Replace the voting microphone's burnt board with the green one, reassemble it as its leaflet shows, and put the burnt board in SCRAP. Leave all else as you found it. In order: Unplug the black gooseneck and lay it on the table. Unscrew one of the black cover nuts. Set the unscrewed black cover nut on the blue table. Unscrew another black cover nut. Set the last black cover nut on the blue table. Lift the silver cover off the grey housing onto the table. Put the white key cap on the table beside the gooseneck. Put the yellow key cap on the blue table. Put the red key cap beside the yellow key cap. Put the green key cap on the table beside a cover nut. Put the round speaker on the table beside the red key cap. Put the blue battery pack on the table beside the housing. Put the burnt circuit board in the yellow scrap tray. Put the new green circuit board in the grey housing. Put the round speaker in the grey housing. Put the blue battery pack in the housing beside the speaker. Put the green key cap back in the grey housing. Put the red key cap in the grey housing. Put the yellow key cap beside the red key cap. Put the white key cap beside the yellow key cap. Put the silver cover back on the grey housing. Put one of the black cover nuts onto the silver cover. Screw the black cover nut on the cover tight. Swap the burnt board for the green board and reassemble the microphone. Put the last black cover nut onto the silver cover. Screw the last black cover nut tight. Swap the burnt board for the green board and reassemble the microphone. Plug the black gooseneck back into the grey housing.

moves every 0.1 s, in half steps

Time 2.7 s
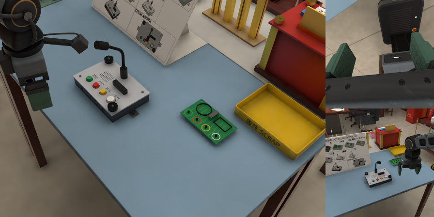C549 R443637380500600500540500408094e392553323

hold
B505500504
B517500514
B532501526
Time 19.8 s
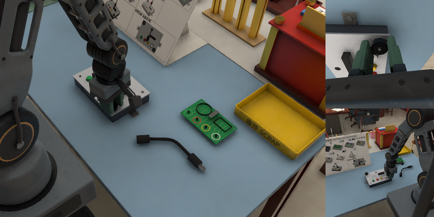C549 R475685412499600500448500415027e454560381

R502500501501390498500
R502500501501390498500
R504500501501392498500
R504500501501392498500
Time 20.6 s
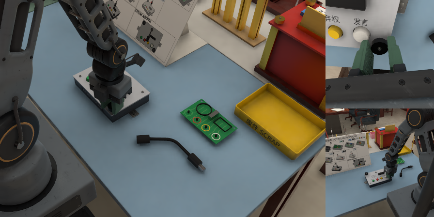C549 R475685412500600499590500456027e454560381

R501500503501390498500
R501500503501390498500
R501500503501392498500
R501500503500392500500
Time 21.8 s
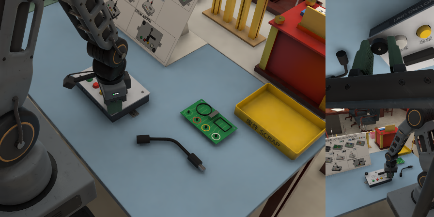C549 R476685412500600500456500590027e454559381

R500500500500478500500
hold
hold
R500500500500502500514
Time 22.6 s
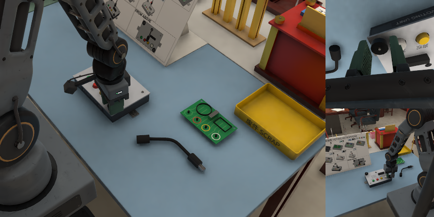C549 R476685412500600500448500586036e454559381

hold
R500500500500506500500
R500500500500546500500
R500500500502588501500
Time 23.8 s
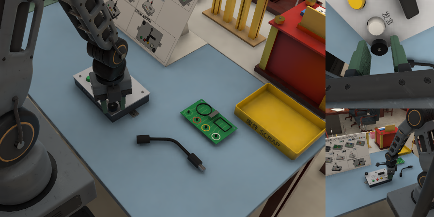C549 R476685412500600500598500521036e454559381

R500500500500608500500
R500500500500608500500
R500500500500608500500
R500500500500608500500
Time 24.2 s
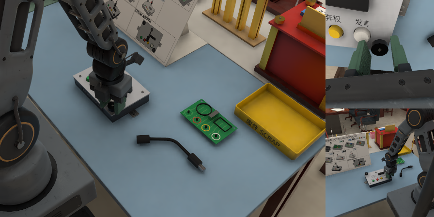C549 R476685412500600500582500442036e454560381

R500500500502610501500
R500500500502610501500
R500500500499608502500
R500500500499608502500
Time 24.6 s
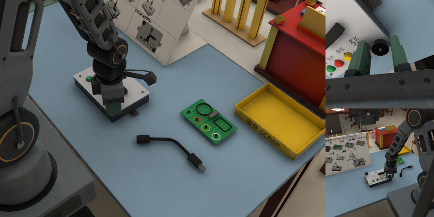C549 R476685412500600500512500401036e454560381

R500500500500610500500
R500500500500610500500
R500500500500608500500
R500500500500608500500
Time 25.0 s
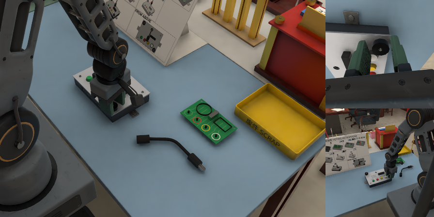C549 R476685412500600500435500424036e454560381

R500500500500610500500
R500500500500610500500
R500500500500608500500
R500500500500600500500
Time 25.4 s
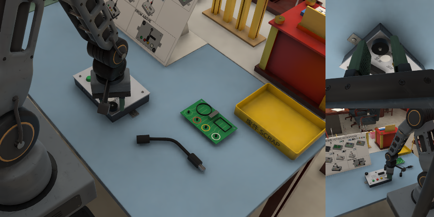C549 R476685412500600500400500497036e454560381

R500500500500562500500
hold
R500500500500502500500
R500500500500500500464
hold
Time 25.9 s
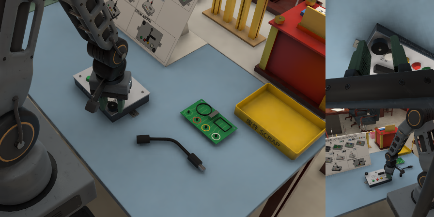C549 R476685412500600500401500515036e454560381

hold
hold
hold
hold
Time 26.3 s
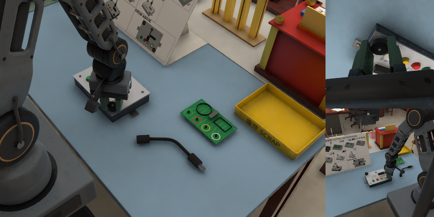C549 R476685412500600500401500515027e454560381

R501500498500492500500
R501500498500454500500
R501500498500412500500
R501500498500394500500
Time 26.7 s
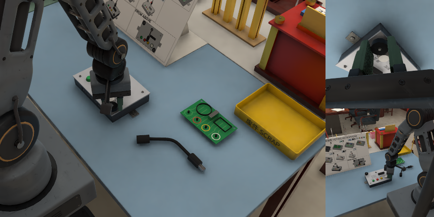C549 R476685412500600500404500471027e454560381

R501500498500390500500
R503500499500390500500
R503500499500390500500
R503500499501390498500
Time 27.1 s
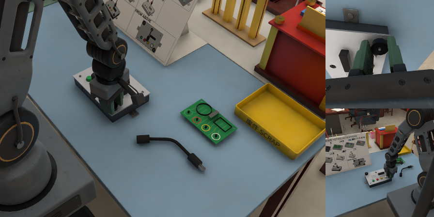C549 R475685412500600500456500410027e454560381

R502500501501390498500
R504500501500390500500
R504500501500388500500
R504500501501388498500
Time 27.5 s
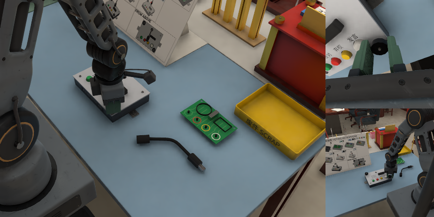C549 R475685412499600500528500404027e454560381

R504500501501390498500
R503500503501390498500
R503500503500390500500
R503500503500390500500
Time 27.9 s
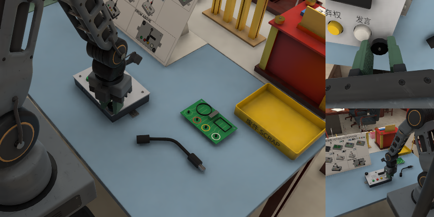C549 R476685412500600499594500465027e454560381

R503500503502390501500
R501500503502388501500
R500500504502390501500
R500500504500390500500
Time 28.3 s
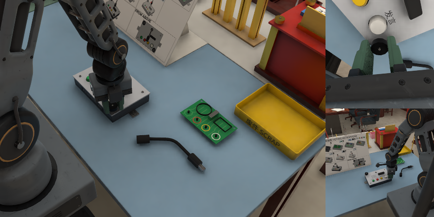C549 R476685412500600499589500546027e454559381

R500500504500390500500
R500500504502390501500
R499500504502390501500
R499500502500390500500
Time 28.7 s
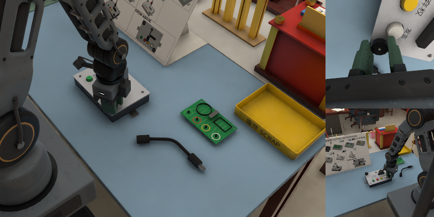C549 R476685412500600500526501597027e454560381

R499500502500388500500
R499500502500390500500
R499500502500398500500
R497500501502438501500
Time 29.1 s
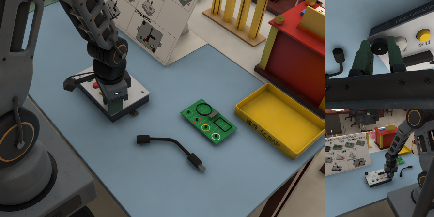C549 R476685412500600500451500587027e454560381

R498500499502478501500
hold
hold
R498500499500502500515
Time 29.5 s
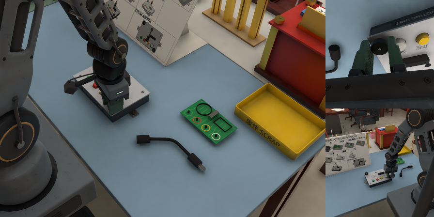C549 R476685412500600500448500585027e454559381

R498500499500502500509
hold
hold
hold
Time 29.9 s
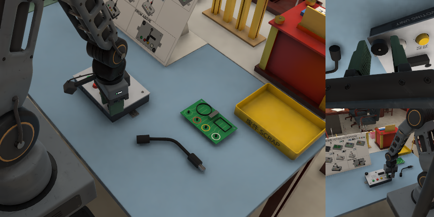C549 R476685412500600500448500585036e454559381

hold
R502500501500508500500
R502500501500546500500
R500500500500586500500
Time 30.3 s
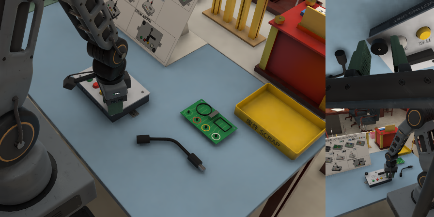C549 R476685412500600500470500595036e454559381

R500500500500606500500
R500500500502608501500
R500500500502608501500
R500500500500608500500
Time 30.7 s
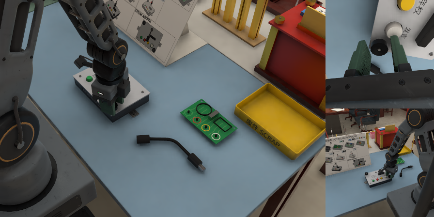C549 R476685412500600500541500591036e454559380

R500500500500610500500
R500500500500610500500
R500500500499608502500
R500500500499608502500
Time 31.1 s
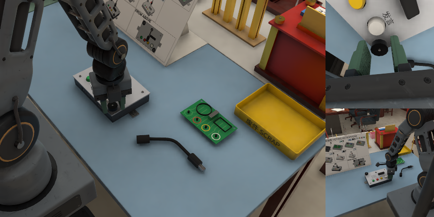C549 R476685412500600500595500531036e454559381

R500500500500608500500
R500500500500608500500
R500500500500610500500
R500500500500610500500
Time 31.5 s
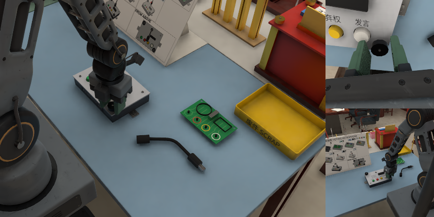C549 R476685412500600500581500442036e454560381

R500500500500608500500
R500500500500608500500
R500500500502608501500
R500500500502608501500
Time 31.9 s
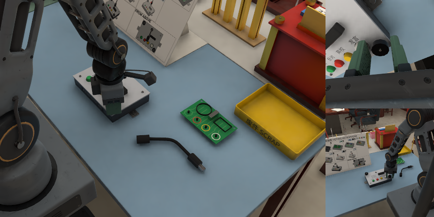C549 R476685412500600500522500402036e454560381

R500500500500608500500
R500500500500610500500
R500500500500610500500
R500500500500608500500
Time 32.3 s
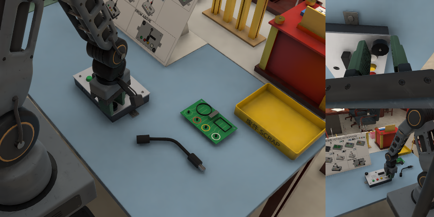C549 R476685412500600500434500425036e454560381

R500500500500608500500
R500500500502608501500
R500500500502608501500
R500500500500602500500
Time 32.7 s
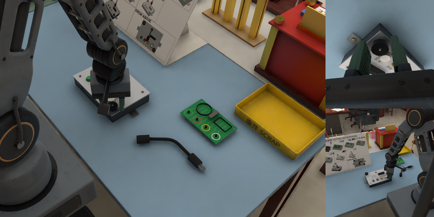C549 R476685412500600500400500497036e454560381

R500498500500564500500
R500498500500522500500
hold
R500500500500498500464
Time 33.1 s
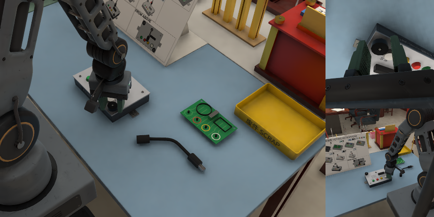C549 R476685412500600500401500515036e454559381

hold
hold
hold
hold
hold
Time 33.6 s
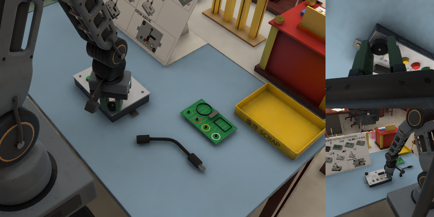C549 R476685412500600500401500515027e454559381

R500500500500494500500
R500500500500454500500
R500500500500412500500
R500500500500396500500
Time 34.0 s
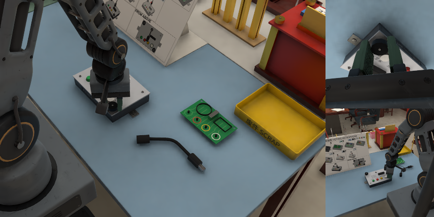C549 R476685412500600500400500490027e454559381

R502500501500392500500
R502500501500392500500
R502500501500392500500
R502502501500390500500
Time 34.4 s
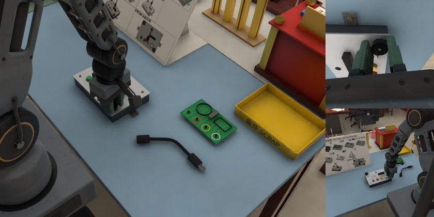C549 R475685412500600500448500415027e454559380

R502502501501390498500
R502502501501392498500
R502502501500392500500
R502502501500390500500
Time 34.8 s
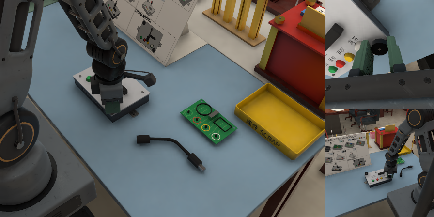C549 R475685412499600500528500404027e454559380

R502502501501390498500
R501502503501392498500
R501502503500392500500
R501502503500392500500
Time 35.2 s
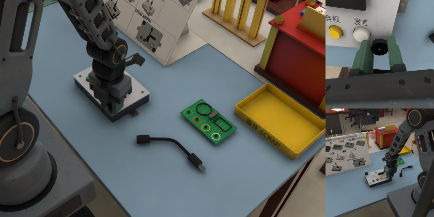C549 R476684412500600500590500456027e454559380

R501502503501392498500
R501502503501390498500
R501502503500390500500
R501502503500390500500
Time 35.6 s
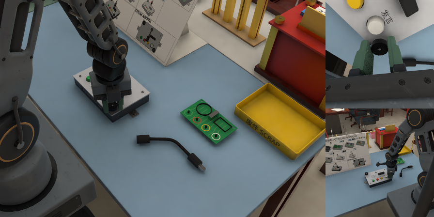C549 R476684412500600500593501537027e454559380

R501502503501392498500
R501502503501390498500
R499502502500390500500
R499502502500392500500
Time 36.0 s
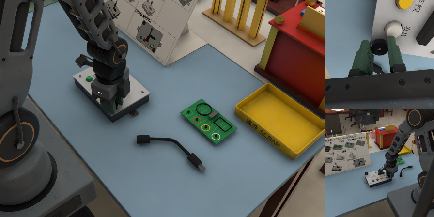C549 R476684412500600499535501594027e454559381

R499502502500392500500
R499502502502390501500
R499502502502398501500
R499502502500438500500
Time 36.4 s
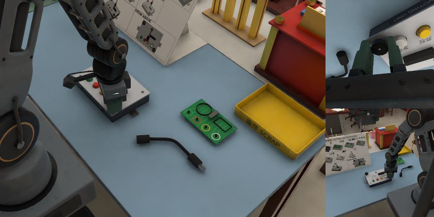C549 R476684412500600500456500590027e454559380

R500502500500478500500
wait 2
R500502500500502500515
R500502500500502500509
hold
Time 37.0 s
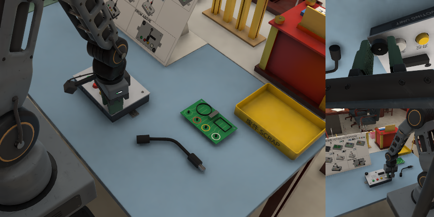C549 R476684412500600500448500585027e454559380

hold
hold
hold
R500500500500508500500
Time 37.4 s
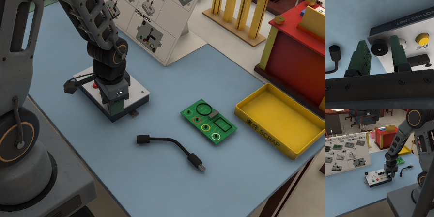C549 R476685412500600500449500586036e454560381

R500500500500546500500
R500500500500586500500
R500500500500604500500
R500500500500610500500
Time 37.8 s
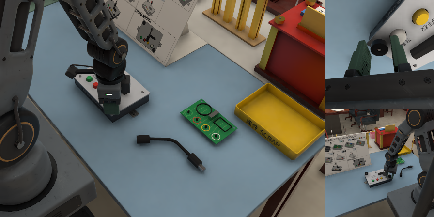C549 R476685412500600500500500600036e454560381

R500500500500610500500
R500500500500608500500
R500500500500608500500
R500500500500610500500
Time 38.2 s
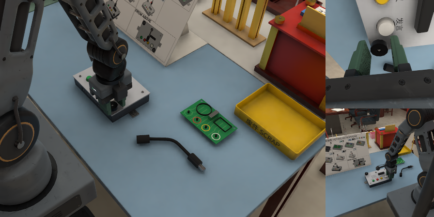C549 R476685412500600500574500567036e454560381

R500500500500610500500
R500500500500608500500
R500500500500608500500
R500500500500608500500
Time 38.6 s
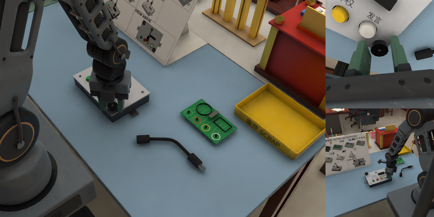C549 R476685412500600500598500480036e454560381

R500500500500608500500
R500500500500608500500
R500500500502610501500
R500500500502608501500
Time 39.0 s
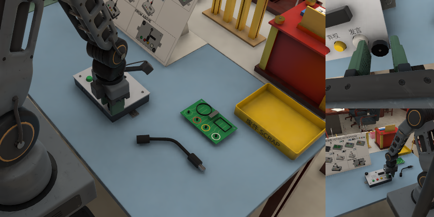C549 R476685412500600500551500414036e454559381

R500500500500608500500
R500500500500610500500
R500500500500608500500
R500500500500608500500
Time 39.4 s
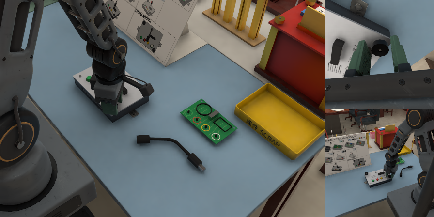C549 R476685412500600500471500404036e454560381

R500500500502610501500
R500500500502610501500
R500500500499608502500
R500500500499608502500
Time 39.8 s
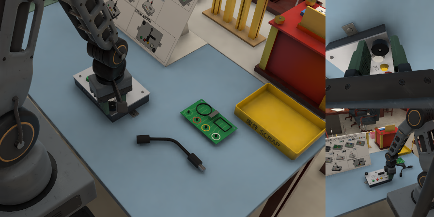C549 R476685412500600500410500457036e454560381

R500500500500608500500
R500498500500600500500
R500500500500564500500
hold
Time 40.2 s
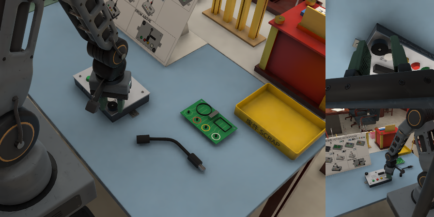C549 R476685412500600500401500515036e454560381

hold
R500500500500500500464
hold
hold
hold
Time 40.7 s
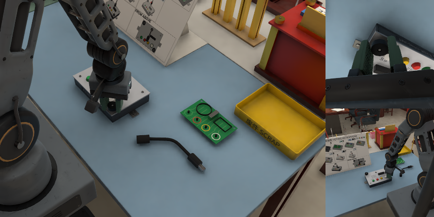C549 R476685412500600500401500515028e454560381

hold
hold
R500498500500492500500
R500498500500454500500
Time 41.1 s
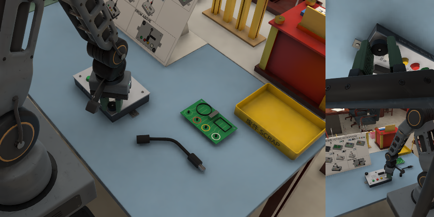C549 R476685412500600500401500513026e454560381

R500498500500412500500
R500498500500394500500
R502500501500392500500
R502500501501392498500
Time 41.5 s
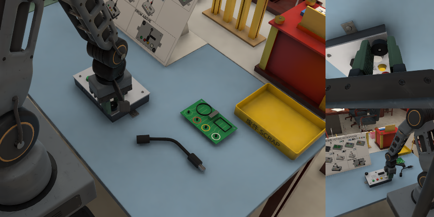C549 R475685412500600500424500435026e454560381

R502500501501390498500
R502500501500390500500
R502500501500390500500
R502500501501392498500
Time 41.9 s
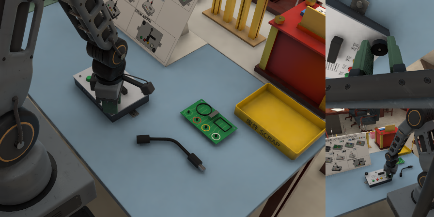C549 R475685412500600500487500401026e454560381

R502500501501392498500
R502500501500392500500
R504500501500390500500
R503500503500390500500
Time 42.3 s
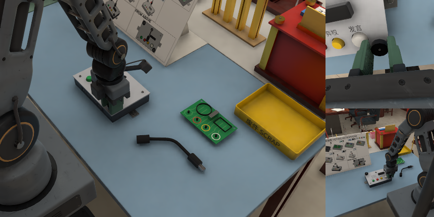C549 R475685412500600500572500431026e454560381

R503500503500392500500
R501500503503392499500
R501500503503392499500
R501500503500392500500
